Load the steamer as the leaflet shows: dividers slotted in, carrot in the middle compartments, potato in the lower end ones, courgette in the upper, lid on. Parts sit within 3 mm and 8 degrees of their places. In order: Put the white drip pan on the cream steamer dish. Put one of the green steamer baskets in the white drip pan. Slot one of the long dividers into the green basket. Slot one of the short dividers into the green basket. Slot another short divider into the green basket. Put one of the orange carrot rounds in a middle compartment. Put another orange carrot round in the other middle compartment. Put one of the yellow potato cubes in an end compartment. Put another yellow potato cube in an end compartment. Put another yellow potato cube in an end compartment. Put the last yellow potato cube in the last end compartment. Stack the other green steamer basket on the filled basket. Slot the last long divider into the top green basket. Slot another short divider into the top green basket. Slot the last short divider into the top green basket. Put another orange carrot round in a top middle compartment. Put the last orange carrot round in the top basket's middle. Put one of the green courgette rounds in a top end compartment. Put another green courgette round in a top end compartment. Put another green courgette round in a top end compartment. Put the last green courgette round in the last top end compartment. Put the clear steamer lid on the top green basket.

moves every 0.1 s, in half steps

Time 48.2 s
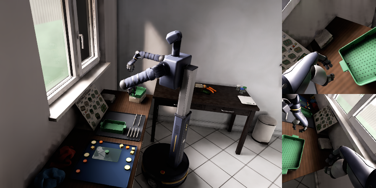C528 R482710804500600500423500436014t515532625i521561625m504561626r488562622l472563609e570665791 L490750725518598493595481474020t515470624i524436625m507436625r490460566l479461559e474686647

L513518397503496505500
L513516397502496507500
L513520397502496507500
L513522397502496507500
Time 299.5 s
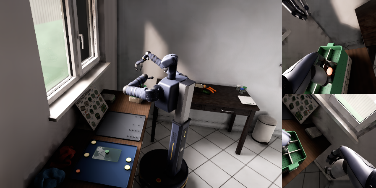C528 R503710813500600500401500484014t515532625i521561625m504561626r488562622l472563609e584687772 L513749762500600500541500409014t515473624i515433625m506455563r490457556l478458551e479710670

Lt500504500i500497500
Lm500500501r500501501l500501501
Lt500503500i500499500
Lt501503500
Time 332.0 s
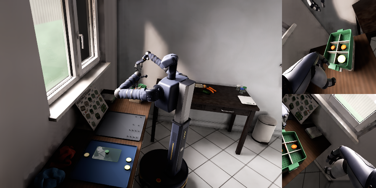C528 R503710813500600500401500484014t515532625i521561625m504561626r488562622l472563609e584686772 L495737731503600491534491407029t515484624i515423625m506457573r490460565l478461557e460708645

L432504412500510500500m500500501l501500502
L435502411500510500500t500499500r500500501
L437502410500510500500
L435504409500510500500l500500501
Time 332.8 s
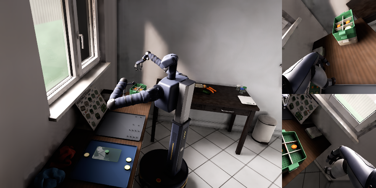C528 R503710813500600500401500484014t515532625i521561625m504561626r488562622l472563609e584687772 L467738691502600493520492402028t515483624i515423625m506457574r490460566l479461559e454706594

L437506412500510500500
L435502411502510501500
L435500411502510501500
L436504413500510500500
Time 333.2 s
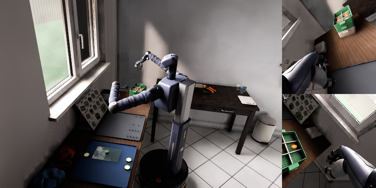C528 R503710813500600500401500484014t515532625i521561625m504561626r488562622l472563609e584687772 L452739671501600494513494401028t515483624i515423625m506457574r490460566l479461559e461699572

L441506411500510500500
L449508405500510500500
L462510399502510501500
L478510396503510499500
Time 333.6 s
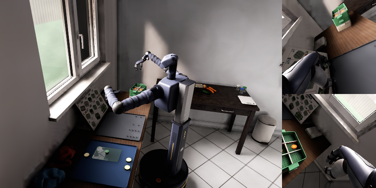C528 R503710813500600500401500484014t515532625i521561625m504561626r488562622l472563609e584687772 L441741650500600495505495400028t515483624i515423625m506457574r490460566l479461559e471689556

L495510393500510500500
L513512392500508500500e570442443
L527516393500508500500
L535516396500508500500
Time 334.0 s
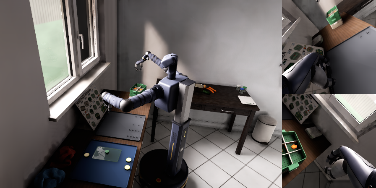C528 R503710813500600500401500484014t515532625i521561625m504561626r488562622l472563609e584686772 L443744627500600496499496400028t515483624i515423625m506457574r490460566l479461559e487676544

L539518395501508498500
L538518397501508498500
L536516398500508500500
L538514399500508500500
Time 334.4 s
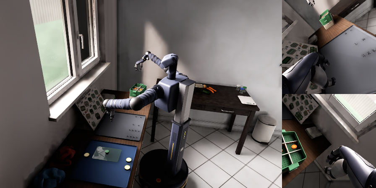C528 R503710813500600500401500484014t515532625i521561625m504561626r488562622l472563609e584686772 L452747604500600496493496400028t515483624i515423625m506457574r490460566l479461559e504668536

L540514398501508498500
L541516396501510498500
L539518395500510500500
L537518396500508500500
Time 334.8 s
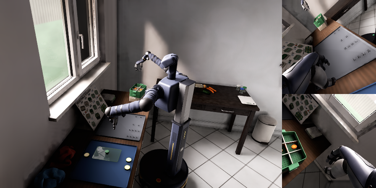C528 R504710813500600500401500484014t515532625i521561625m504561626r488562622l472563609e584686772 L461751581499600498487497401028t515483624i515423625m506457574r490460566l479461559e519667532

L535516400501508498500
L535518402501508498500
L535518402498508499500
L535516400498508499500
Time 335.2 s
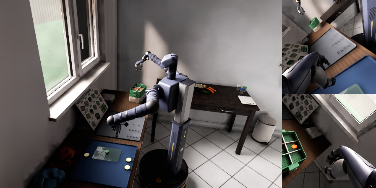C528 R503710813500600500401500484014t515532625i521561625m504561626r488562622l472563609e584686772 L469755559499600498481498402028t515483624i515423625m506457574r490460566l479461559e529669531

L536514398500508500500e520506498
L538514397501508498500
L538516397499506497500
L534516398500506500500
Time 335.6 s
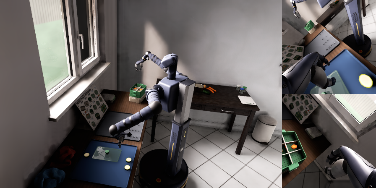C528 R504710813500600500401500484014t515532625i521561625m504561626r488562622l472563609e584686772 L477758536500600499476499403028t515483624i515423625m506457574r490460566l479461559e533672530

L534516398500508500500
L535516400498508499500
L536518404498508499500e480526496
L535522406501508498500e471530499
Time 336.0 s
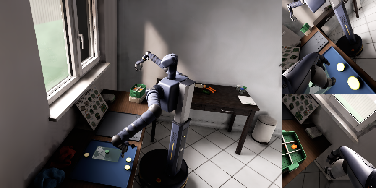C528 R504710813500600500401500484014t515532625i521561625m504561626r488562622l472563609e584687772 L485762514499600500470500405028t515483624i515423625m506457574r490460566l479461559e532678529

L528522423499506497500
L516522451498504499500
L509516473
L503508491
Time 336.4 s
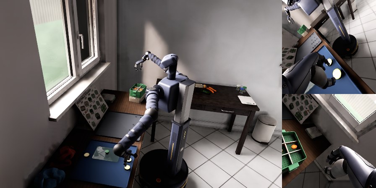C528 R503710813500600500401500484014t515532625i521561625m504561626r488562622l472563609e584687772 L490766502500600501467501405028t515483624i515423625m506457574r490460566l479461559e527684529

L501502498
L500500500
hold
hold
L501522496500502500500t500503500i500498500
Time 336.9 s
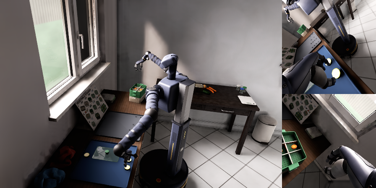C528 R503710813500600500401500484014t515532625i521561625m504561626r488562622l472563609e584687772 L490767502500600500467500405028t515483624i515423625m506457574r490460566l479461559e527685529

L502544494
L499548496e495546503
L499538497e497542501
L502522501
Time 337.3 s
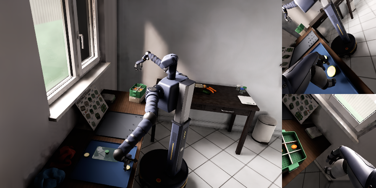C528 R503710813500600500401500484014t515532625i521561625m504561626r488562622l472563609e584686772 L490776501500600500467500406032t515486624i515421625m506457574r490460566l479461559e525693529

hold
hold
hold
Lt500495500i500504500
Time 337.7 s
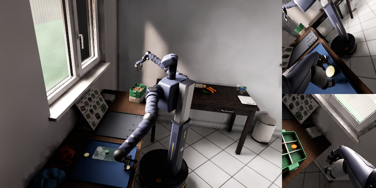C528 R504710813500600500401500484014t515532625i521561625m504561626r488562622l472563609e584686772 L491777501500600500466500406032t515486624i515421625m506457574r490460566l479461559e526694529

L498500499t500494500i500505500
Li500505500
L500500500t500496500i500505500
Lt500499500i500502500
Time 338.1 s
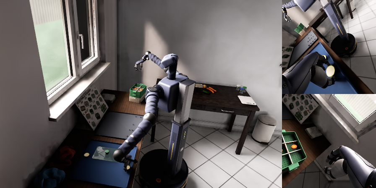C528 R503710813500600500401500484014t515532625i521561625m504561626r488562622l472563609e584686772 L490777501500600500467500406024t515480624i515426625m506457574r490460566l479461559e525694529

Lt501491498i501510498m500500499r500500499l500499500
Lt502477494i503523494m500500497r500500497l500499498
Lt503466488i505534487l501500497
Lt503469490i505531489m500500497r500500497l501500497
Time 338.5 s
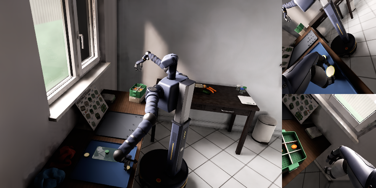C528 R503710813500600500401500484014t515532625i521561625m504561626r488562622l472563609e584686772 L490777501500600500466500406019t515477624i517430625m506457571r490460564l479461557e525694529

Lt503471491i503529490m500500497r500500497l501499498
L499496502t505473492i498527490m500500497r500500497l501500498
L498476506t507475492i497525491m500500497r500500497l500500498
L496456513500502500500t507479494i500521494m500500497r500500497l500500498
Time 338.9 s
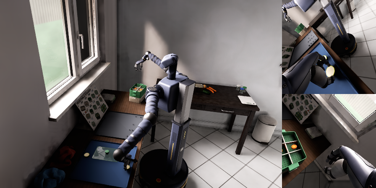C528 R503710813500600500401500484014t515532625i521561625m504561626r488562622l472563609e584686772 L490776501500600500467500406019t513477624i516430625m506457568r490460561l479460555e526692529

L487450546500506500500t504484497i502514497m500500497l500500498
L476452578498510499500t501488498i502510498m500500497r500499497l500499498e528442499
L469454593498510499500t499492499i501507499m500500497l500499498e522440503
L468456597499510502500t499494499i501505499m500499498e514454503
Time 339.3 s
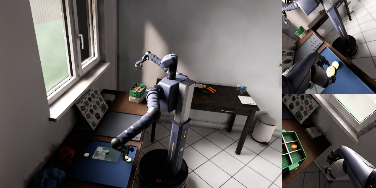C528 R504710813500600500401500484014t515532625i521561625m504561626r488562622l472563609e584687772 L486764516500600498461499408021t517478624i515429625m506456564r490459557l479460552e532680529

L469458599501510503500t499495499i500504499m500499500r499498500l500499500e507458504
L471458600500512500500t499495499m500499502r499499501l500500501e503466505
L469458599500512500500t500493499i501507499e494474504
L469460599499510502500t500488498i501511498m500500501r500499500
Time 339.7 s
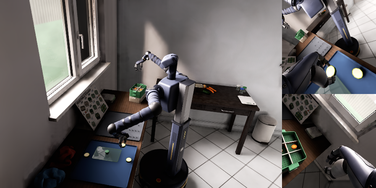C528 R504710813500600500401500484014t515532625i521561625m504561626r488562622l472563609e584687772 L479755537500600497453498412022t516478624i515428625m506455565r490458558l478459552e532672530

L473464601501510503500t501485497i502515497m500500499l500499499
L479468602502512501500m500500498r500499499
L484474606500512500500r500499499
L490478606500510500500t500487497i502513497r500499499
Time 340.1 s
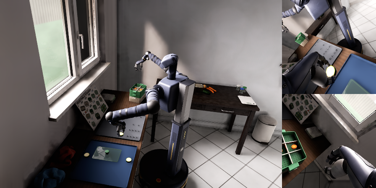C528 R504710813500600500401500484014t515532625i521561625m504561626r488562622l472563609e584687772 L474747560499600497445496417021t516478624i515429625m506455564r490457557l478458552e528669531

L498482609502510501500t500489498i502511498
L504486609501510503500t500490498i502510498r500500499
L508490608499508502500i501510498
L513494608500508500500t500491498
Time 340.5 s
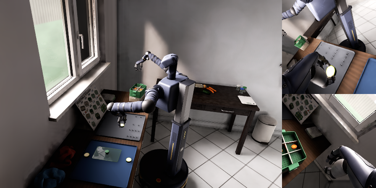C528 R504710813500600500401500484014t515532625i521561625m504561626r488562622l472563609e584687772 L474744584497600496439495421021t515478624i515429625m506455563r490457556l478458551e520669532

L513494608500510500500i501509498
L513494608502510501500
L512494609502508501500
L511492611500508500500t500488498i501511498
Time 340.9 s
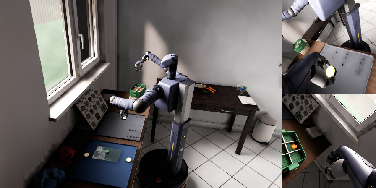C528 R503710813500600500401500484014t515532625i521561625m504561626r488562622l472563609e584687772 L477743608497600496434495425021t515478624i515429625m506455563r490457556l478458551e505672535

L512494609499510502500t501486497i501513497
L511494607501510503500i501514497
L511494607502508501500
L513494608500508500500t501487498i502513498
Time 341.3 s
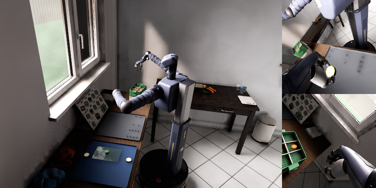C528 R503710813500600500401500484014t515532625i521561625m504561626r488562622l472563609e584687772 L479742632496600495428494430021t515478624i515429625m506455563r490457556l478458551e483682546

L513494608500508500500t501488498i502512498
L512492609501510503500t501489498i502511498
L510492611501510503500t501492498i501508498
L510494611499508502500t500494499i500506499e432540621
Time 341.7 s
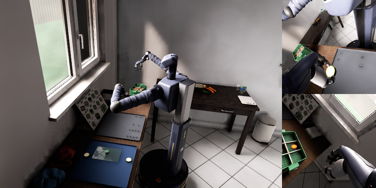C528 R503710813500600500401500484014t515532625i521561625m504561626r488562622l472563609e584687772 L481740654495600495424493435021t515478624i515429626m506455563r490457556l478458551e463695568

L512494609500508500500t500495499i500505499m500500502r500501502l501501501e445528621
L513492606502510501500t500494499i500506499m500500503l501501502
L515492606501510503500i501507499
L514490610501510503500
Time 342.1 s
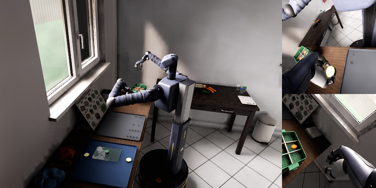C528 R503710813500600500401500484014t515532625i521561625m504561626r488562622l472563609e584687772 L483739678495600495420493441021t515478624i515429625m506455565r490458558l478459553e453700595

L514492610499510502500i501506499
L515494608499508502500
L513496608501508503500r500500501
L510496609502510501500e516494611
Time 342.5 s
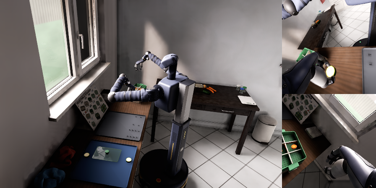C528 R503710813500600500401500484014t515532625i521561625m504561626r488562622l472563609e584687772 L487737705493600495415491447021t515478624i515429626m506455566r490458558l479459553e452702622

L512494609502510501500e524486611
L515492608501508503500
L513492608501508503500
L511494607501510503500
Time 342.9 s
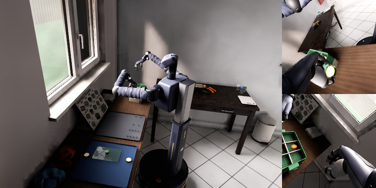C528 R503710813500600500401500484014t515532625i521561625m504561626r488562622l472563609e584686772 L489736729492600495412490453021t515478624i515429626m506455566r490458559l479459553e459699647

L511496605501510503500
L511500599501508503500
L508506570502506501500
L504512539
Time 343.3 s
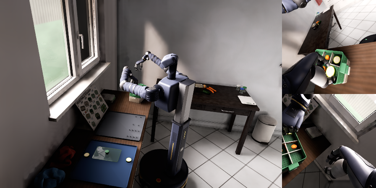C528 R504710813500600500401500484014t515532625i521561625m504561626r488562622l472563609e584686772 L492736749491599495409490459021t515478624i515429626m506455566r490458559l479459553e473696668

L497510516
L496504505
hold
L500500500
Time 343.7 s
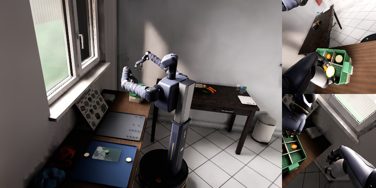C528 R503710813500600500401500484014t515532625i521561625m504561626r488562622l472563609e584686772 L492738752491599495409490459021t515478624i515429626m506455566r490458559l479459553e476696670

hold
hold
hold
hold
L501516498500502500500
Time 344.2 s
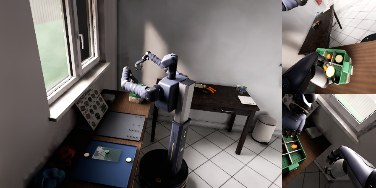C528 R503710813500600500401500484014t515532625i521561625m504561626r488562622l472563609e584686772 L492738752491599496409490459021t515478624i515429626m506455566r490458559l479459553e475696670

L501530498
L501534498
L501532498501500503500e497512497
L501528498e497508497
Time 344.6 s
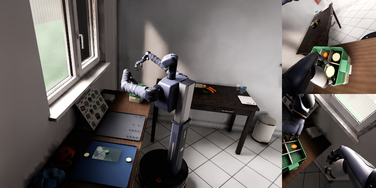C528 R503710813500600500401500484014t515532625i521561625m504561626r488562622l472563609e584687772 L492746752490599496409489460021t515478624i515429626m506455566r490458559l479459553e475699669

L500518500
L500510500
L500506500
hold
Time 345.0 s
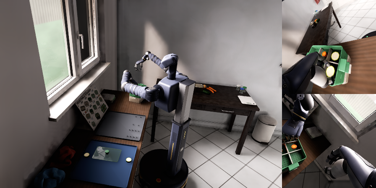C528 R504710813500600500401500484014t515532625i521561625m504561626r488562622l472563609e584686772 L492748752490599496409489460021t515478624i515429626m506455566r490458559l479459553e475700669

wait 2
Lt500497500i500503500
Lt500501500i500501500
L498498499t500502500i500498500
Lt500503500i500497500
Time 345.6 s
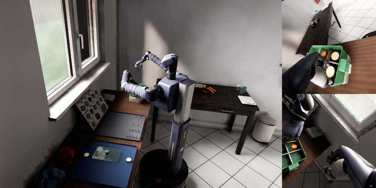C528 R504710813500600500401500484014t515532625i521561625m504561626r488562622l472563609e584686772 L492748752490599496409489460023t515479625i515428626m506455566r490458559l479459553e475700669

Lt500503500i500496500
Lt500503500i500496500m500500501r500500501l500500501
Lm500501504r500500502
Ll500500502
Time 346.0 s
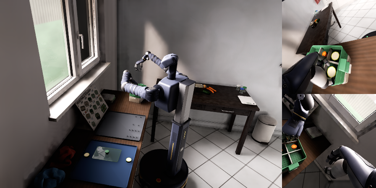C528 R504710813500600500401500484014t515532625i521561625m504561626r488562622l472563609e584686772 L492748752490599496409489460027t514482624i515424626m506456567r490458560l478459554e475700669

Lr500500502
Lt500502500
Lt501503500r500501501l500501501
L500498500r500501501
L502488501t501503500i501498500
